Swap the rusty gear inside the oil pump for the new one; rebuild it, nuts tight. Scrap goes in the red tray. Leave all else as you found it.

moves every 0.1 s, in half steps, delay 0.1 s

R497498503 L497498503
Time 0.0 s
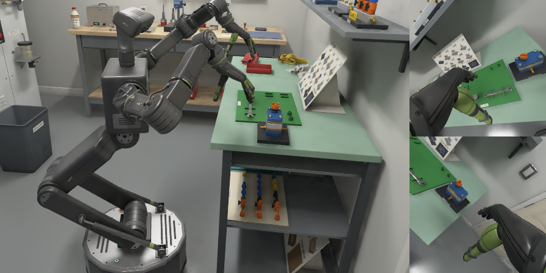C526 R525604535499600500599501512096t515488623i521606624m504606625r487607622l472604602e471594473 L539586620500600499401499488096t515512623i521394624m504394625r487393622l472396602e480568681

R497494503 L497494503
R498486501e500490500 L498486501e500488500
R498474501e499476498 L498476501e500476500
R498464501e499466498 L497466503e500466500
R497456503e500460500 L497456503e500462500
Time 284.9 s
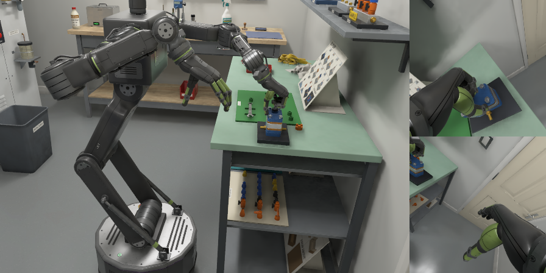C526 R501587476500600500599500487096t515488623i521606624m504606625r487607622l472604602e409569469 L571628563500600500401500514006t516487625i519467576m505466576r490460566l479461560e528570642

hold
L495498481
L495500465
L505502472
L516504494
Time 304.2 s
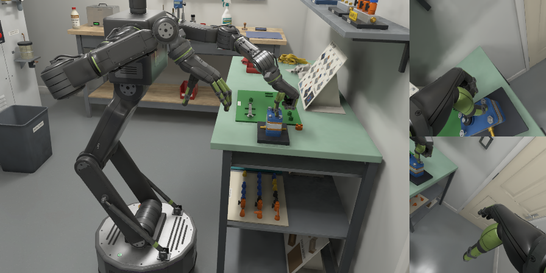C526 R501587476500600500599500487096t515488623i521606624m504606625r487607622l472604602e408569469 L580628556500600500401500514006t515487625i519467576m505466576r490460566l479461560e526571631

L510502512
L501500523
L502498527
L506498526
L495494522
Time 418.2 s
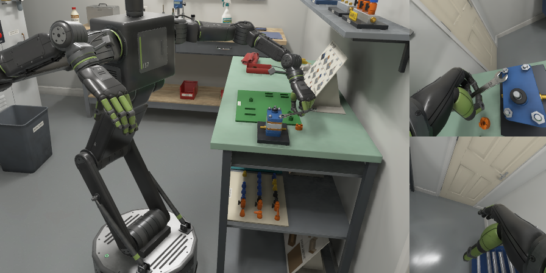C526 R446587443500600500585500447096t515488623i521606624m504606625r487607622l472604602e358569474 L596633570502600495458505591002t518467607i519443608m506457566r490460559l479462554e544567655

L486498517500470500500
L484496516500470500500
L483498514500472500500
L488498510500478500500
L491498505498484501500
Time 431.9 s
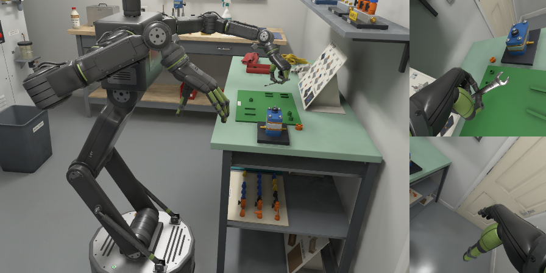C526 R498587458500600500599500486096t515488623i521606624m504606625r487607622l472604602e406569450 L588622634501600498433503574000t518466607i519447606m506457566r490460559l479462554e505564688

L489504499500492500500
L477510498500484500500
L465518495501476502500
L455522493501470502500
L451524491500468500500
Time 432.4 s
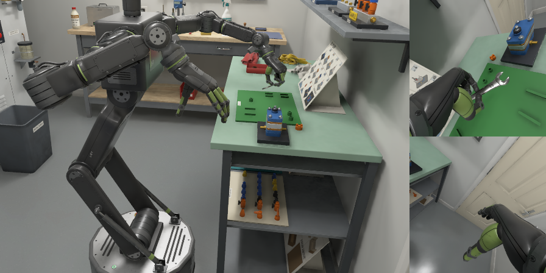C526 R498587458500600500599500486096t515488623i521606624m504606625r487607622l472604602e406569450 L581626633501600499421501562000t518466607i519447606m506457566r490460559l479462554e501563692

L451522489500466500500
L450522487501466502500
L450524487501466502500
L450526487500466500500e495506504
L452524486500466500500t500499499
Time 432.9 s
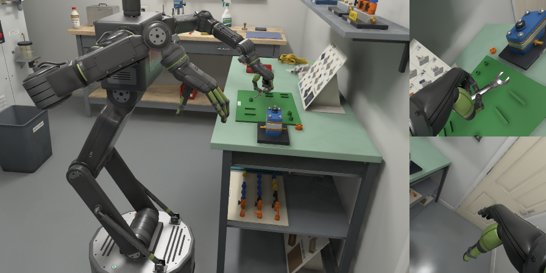C526 R499587458500600500599500486096t515488623i521606624m504606625r487607622l472604602e406569450 L569633629501600500407501537000t518466607i519447606m506457566r490460559l479462554e498563695

L450524484501466502500
L452526483501468502500
L466536487500476500500
L481544493498486501500
L490540498
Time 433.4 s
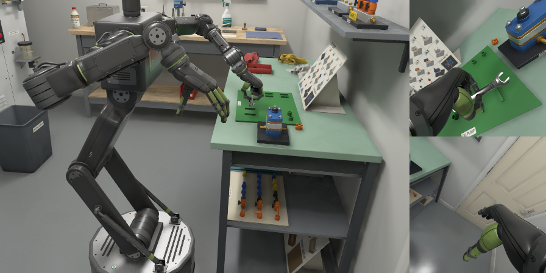C526 R498587457500600500599500486096t515488623i521606624m504606625r487607622l472604602e406569450 L558642625500600500401500512000t518466607i519447606m506457566r490460559l479462554e499567694

L497528503
L497514503
L498504501
hold
hold
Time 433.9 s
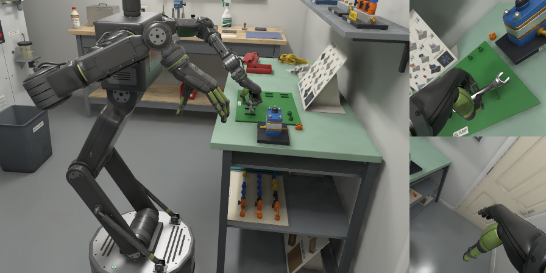C526 R498587458500600500599500486096t515488623i521606624m504606625r487607622l472604602e406569450 L557647625499600500401499510000t518466607i519447606m506457566r490460559l479462554e500571693

hold
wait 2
L498510501500498497500
L500520503
L500518503
L500512503
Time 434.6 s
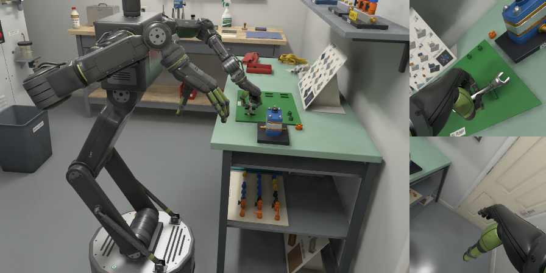C526 R499587458500600500599500486096t515488623i521606624m504606625r487607622l472604602e406569450 L558650625500600500400500510000t518466607i519447606m506457566r490460559l479462554e500572692

L497512503
L497512503
L498510501
L498510501
L498510501
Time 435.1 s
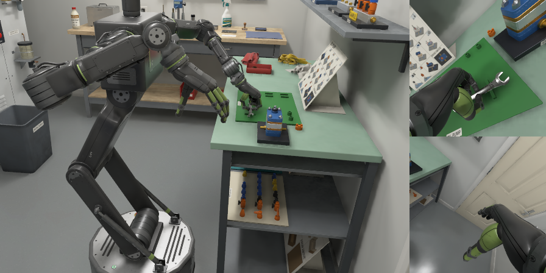C526 R498587457500600500599500486096t515488623i521606624m504606625r487607622l472604602e406569450 L558653625501600500400501510000t518466606i519446606m506457566r490460559l479462554e500574691

hold
hold
Li500502499
Lt500500501i500501500
Lt500502500i500498500
Lt500505501i499496500
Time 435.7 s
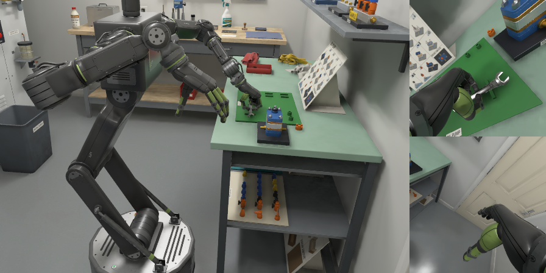C526 R498587457500600500599500486096t515488623i521606624m504606625r487607622l472604602e406569450 L558653625501600500400501510000t518466606i519446606m506457566r490460559l479462554e500574691

Lt500510501i499488500m500500502r500500502l500500501
Lt499511502i498487501m500500505l500500502
Lt500505500i499490502l500499504
Lt500499500i499497502m500500505r500500502
Lt500497499r500500502l500499503
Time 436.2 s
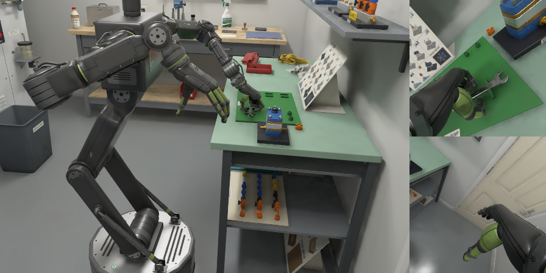C526 R499587457500600500599500486096t515488623i521606624m504606625r487607622l472604602e406569450 L558654625500600500400500510018t517477607i517432607m506457570r490460561l479462556e501574691

Lm500500503r500500502
Li500501500r500500502
Lr500500502
Lr500500502
L498490501
L498476501e500484503
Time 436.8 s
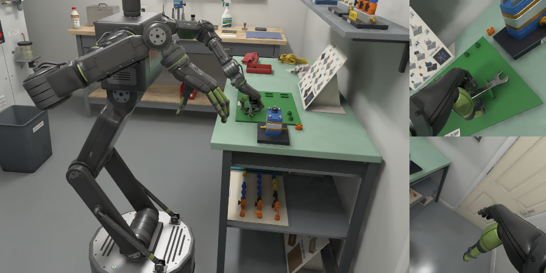C526 R499587457500600500599500486096t515488623i521606624m504606625r487607622l472604602e406569450 L558654625500600500400500510014t517474606i517432608m506457574r490460565l479461559e501574691

L497462503e498478504
L495456504500502500500e494478508
L495460507
L495468507500502500500
L497480505500502500500
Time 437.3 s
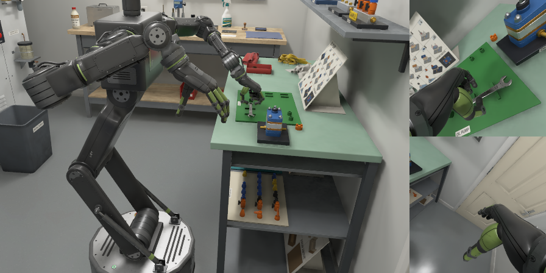C526 R498587457500600500599500486096t515488623i521606624m504606625r487607622l472604602e406568450 L557645626501600500401501511014t517474606i517432608m506457574r490460566l479461559e499570693

L497490503500502500500
hold
hold
L498498501
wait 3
L500514500
L502532496
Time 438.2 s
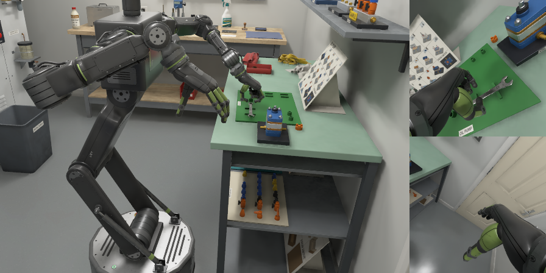C526 R499587458500600500599500486096t515488623i521606624m504606625r487607622l472604602e406568450 L557643626501600500401501512014t517474606i517432608m506457574r490460566l479461559e498569694

L502540496
L503538497
L502532499
L498524501500498500500
L498518501
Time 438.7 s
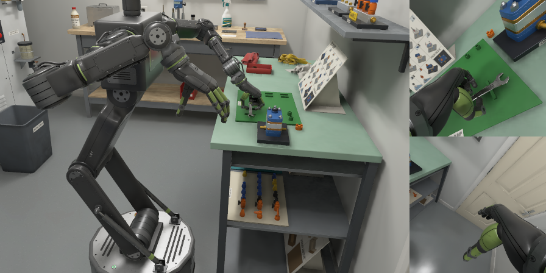C526 R499587457500600500599500486096t515488623i521606624m504606625r487607622l472604602e406568450 L558653625500600500401500511014t517474606i517432608m506457574r490460566l479461559e501574691

L498514501
L498508501
hold
Li500499501
hold
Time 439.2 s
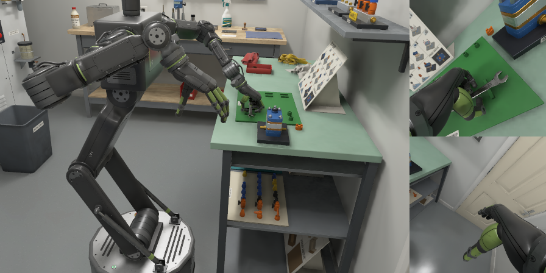C526 R498587457500600500599500486096t515488623i521606624m504606625r487607622l472604602e406568450 L558655625501600500401501511014t517474606i517433607m506457574r490460566l479461559e501575691

hold
L496502501499500496500t501500501
L496496501498500488500i500498502e494502505
L496494501498500486500
L498494501498502488500i499500500
L498494501i500501499
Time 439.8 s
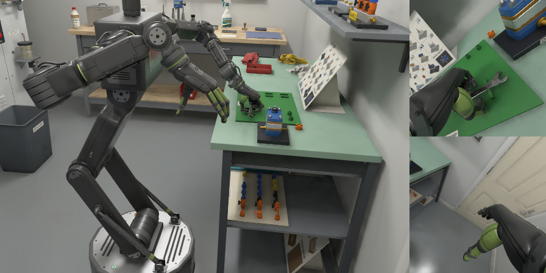C526 R499587458500600500599500486096t515488623i521606624m504606625r487607622l472604602e406568450 L558654625509600499401509511015t518474607i517432609m506457574r490460566l479461559e499576692

hold
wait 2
Lt500495500i501505500
hold
Li500505500
Li500505500
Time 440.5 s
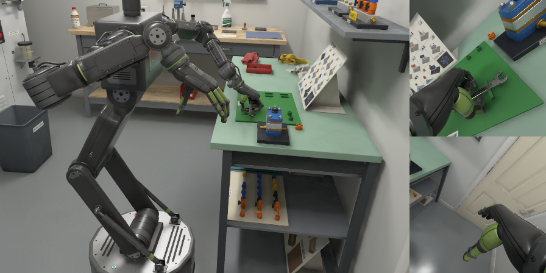C526 R499587457500600500599500486096t515488623i521606624m504606625r487607622l472604602e406568450 L558654625509600499401510511009t518470607i518437608m506457574r490460566l479461559e499575692

Lt500498499i500505500
Lt500498499i501505500
Lt500497500i501505500
Lt500501500i500501500
Lt500498499i500502498m500500499r500500499l500500499
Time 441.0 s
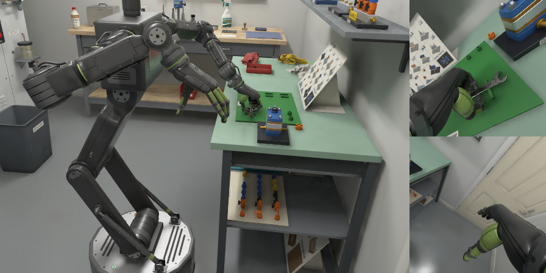C526 R499587457500600500599500486096t515488623i521606624m504606625r487607622l472604602e406568450 L558654625509600499401510511004t518468607i519442609m506457574r490460566l479461559e499575692

Lt501495497i501505496m500500497r500500497l501500497
Lt501493496i501506496
Lt500494497m500500497r500500497l501499497
Lt500494497i501507497m500500497r500500497l501500497
Lt500494498m500500497l500500498
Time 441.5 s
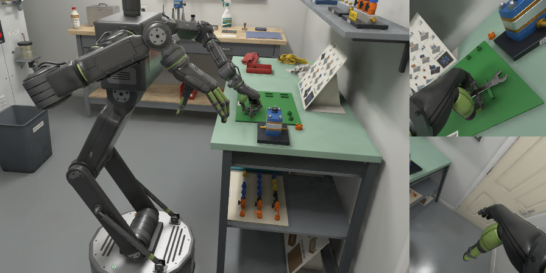C526 R499587458500600500599500486096t515488623i521606624m504606625r487607622l472604602e406568450 L558654625509600499401510511002t518466606i518443607m507457570r491460561l479461555e499576692

Lm500500497r500500497l500500498
hold
Lm500500497r500499497l500499498
Ll501501500
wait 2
Ll501501501
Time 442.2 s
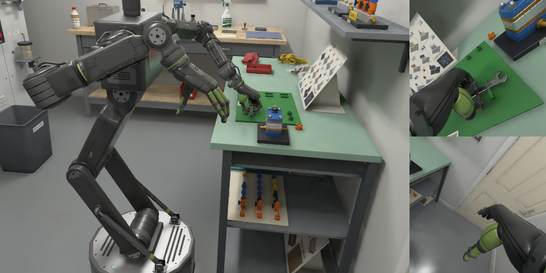C526 R499587458500600500599500486096t515488623i521606624m504606625r487607622l472604602e406568450 L558654625509600499401510511002t518466606i518443608m507457565r491460558l480462554e499575692

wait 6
L498492501
L498482501
L498468501
L496462501
L496462501
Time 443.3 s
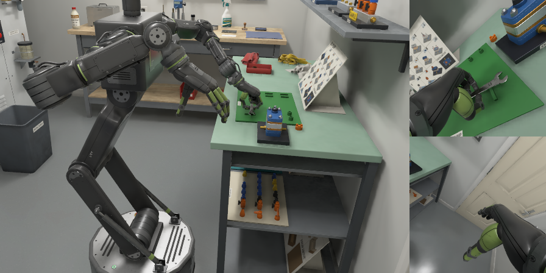C526 R499587458500600500599500486096t515488623i521606624m504606625r487607622l472604602e406568450 L558649625510600499401510511002t518466606i518443608m507457565r491460558l480462554e498573693

L498466501
L500480503
L498490501
hold
hold
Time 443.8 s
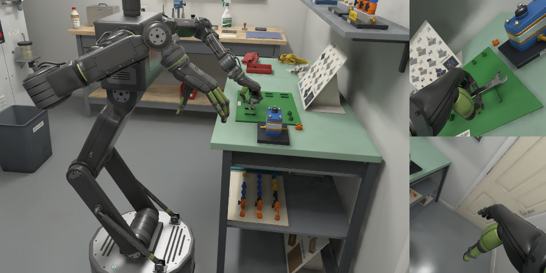C526 R499587458500600500599500486096t515488623i521606624m504606625r487607622l472604602e406568450 L558644625510600499401510511002t518466606i518443608m507457565r491460558l480462554e497571694

L498498501
hold
hold
L498476501
L498452501
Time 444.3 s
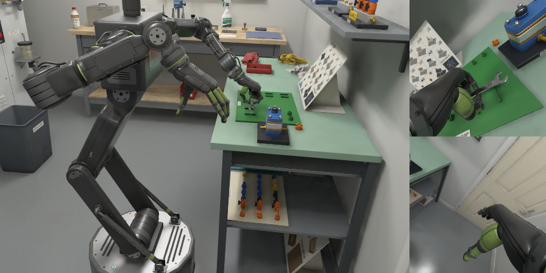C526 R499587458500600500599500486096t515488623i521606624m504606625r487607622l472604602e406568450 L558643625509600499401509511002t518466606i518443608m507457565r491460558l480462554e497571695

L498438501502498499500e497472505
L498434501e497470505
L499432498e497468505
L502434490498500501500e505474496
L519452463500496503500
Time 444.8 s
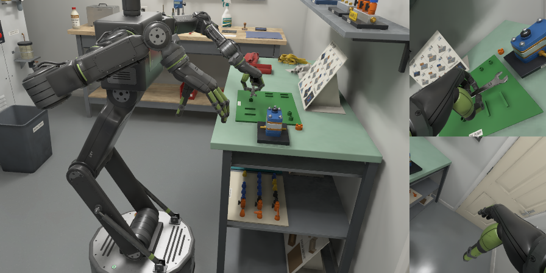C526 R498587458500600500599500486096t515488623i521606624m504606625r487607622l472604602e406568450 L558625624510600499401510511002t518466606i518443608m507457565r491460558l480462554e496563696

L536474434500492503500
L543490417500490503500
L541502419501492504500
L528522446500494503500e547506440
L512540474
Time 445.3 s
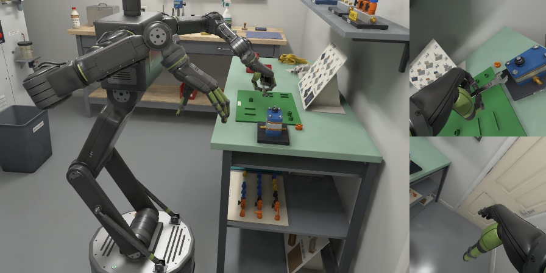C526 R499587457500600500599500486096t515488623i521606624m504606625r487607622l472604602e406569450 L568625605506600500400506504002t518466606i518443608m507457565r491460558l480462554e513563678

L502540496
L497532503
L498518504
hold
hold
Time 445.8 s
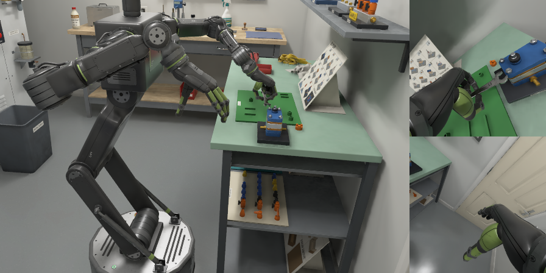C526 R498587458500600500599500486096t515488623i521606624m504606625r487607622l472604602e406569450 L569632604506600499400506503002t518466606i518443608m507457565r491460558l480462554e514567676

L498498501
hold
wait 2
L497502500498498501500
L496506498
L496506495
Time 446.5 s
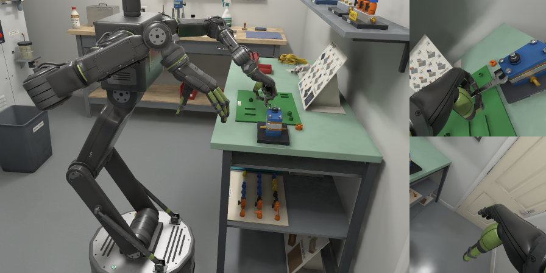C526 R498587457500600500599500486096t515488623i521606624m504606625r487607622l472604602e406569450 L569633604506600499400506502002t518466606i518443608m507457565r491460558l480462554e514568676

L496502495
L496500495
L495498497
hold
hold
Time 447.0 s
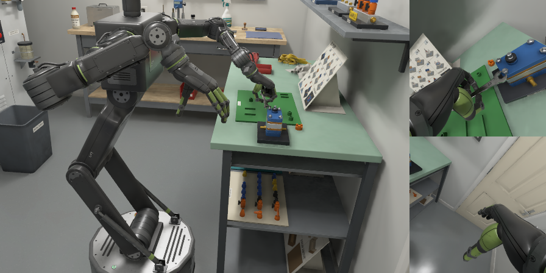C526 R499587457500600500599500486096t515488623i521606624m504606625r487607622l472604602e406569450 L568634603506600499400506502002t518466606i518443608m507457565r491460558l480462554e515568675

L497498500
hold
hold
hold
hold
L493496501500490500500
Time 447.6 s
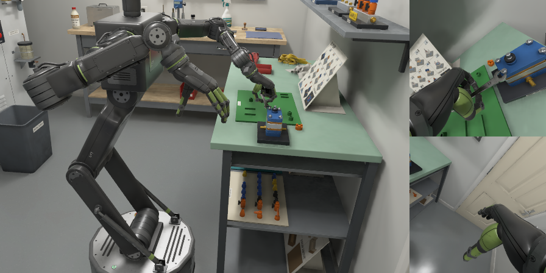C526 R499587457500600500599500486096t515488623i521606624m504606625r487607622l472604602e406569450 L568634602506600499400506502002t518466606i518443608m507457565r491460558l480462554e515568675

L486496502500482500500
L479498500500476500500
L477498498500472500500
L476498496500470500500e514502476
L478498495500470500500e516502469
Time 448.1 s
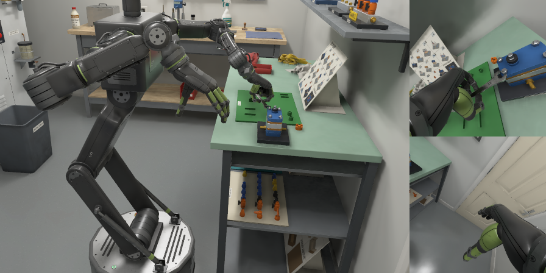C526 R498587457500600500599500486096t515488623i521606624m504606625r487607622l472604602e406569450 L564634602506600500402506482002t518466606i518443608m507457565r491460558l480462554e517570670

L479498494500470500500e516504466
L481498493500470500500
L482496491500470500500
L484498490500472500500
L488500492500478500500
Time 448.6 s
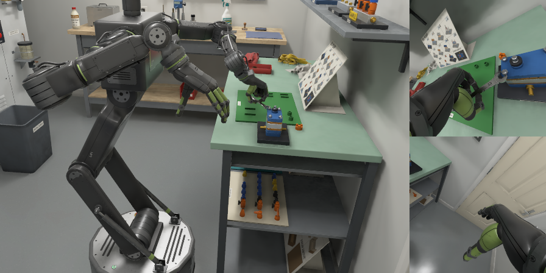C526 R499587457500600500599500486096t515488623i521606624m504606625r487607622l472604602e406568450 L559633600506600501410506458002t518466606i518443608m507457565r491460558l480462554e521571663

L492498494500486500500
hold
L498498501500498500500
hold
hold
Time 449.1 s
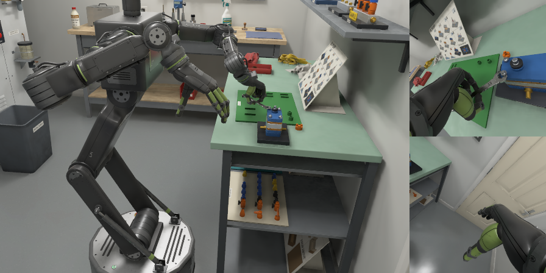C526 R498587457500600500599500486096t515488623i521606624m504606625r487607622l472604602e406568450 L557634598505600502415506447002t518466606i518443608m507457565r491460558l480462554e522573659

L499498498500498500500
L501498494500494500500
L502498493500492500500
L503498495500494500500
L505498496
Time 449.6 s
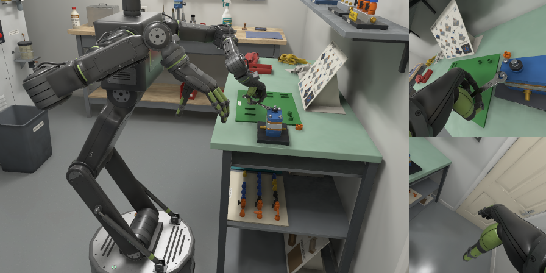C526 R499587457500600500599500486096t515488623i521606624m504606625r487607622l472604602e406568450 L558634596505600502418506444002t518466606i518443608m507457565r491460558l480462554e523573656

hold
L500498500
L500498500
hold
hold
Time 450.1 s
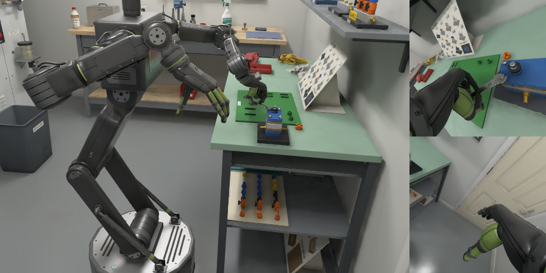C526 R498587458500600500599500486096t515488623i521606624m504606625r487607622l472604602e406568450 L559634596505600503418506443002t517466606i518443608m507457565r491460558l480462554e523574655

hold
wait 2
L504498505500508500500
L509498508500518500500
L513496510499526498500
L516496510499530498500
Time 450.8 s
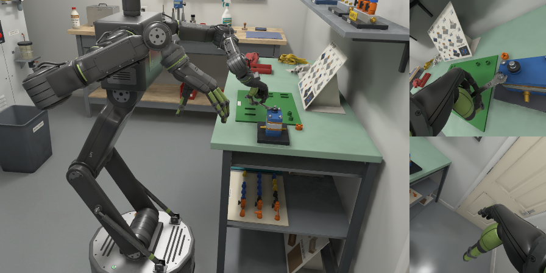C526 R498587457500600500599500486096t515488623i521606624m504606625r487607622l472604602e406568450 L560634597505600502413506450002t517466606i518443608m507457565r491460558l480462554e522573657

L519496510500532500500e490484532
L518498509500534500500e490482529
L518498506500534500500
L518498506500532500500
L518496506500530500500
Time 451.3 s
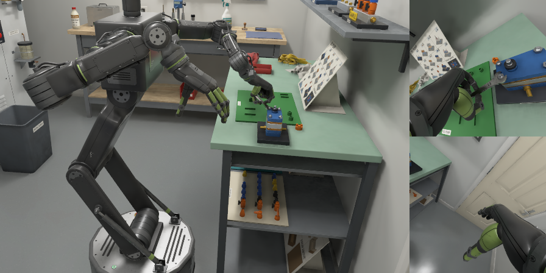C526 R498587457500600500599500486096t515488623i521606624m504606625r487607622l472604602e406569450 L566634599506600501402506479002t517466606i518443608m507457565r491460558l480462554e520570666

L517498504500530500500
L513498503499524498500
L507498502499516498500
hold
hold
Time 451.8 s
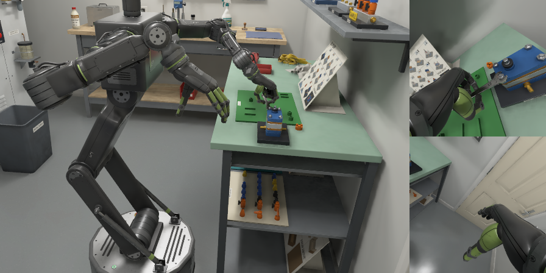C526 R499587458500600500599500486096t515488623i521606624m504606625r487607622l472604602e406569450 L569634599506600499400506500002t517466606i518443608m507457565r491460558l480462554e517569671

L498496501
hold
hold
L504498502500508500500
L508498501500516500500
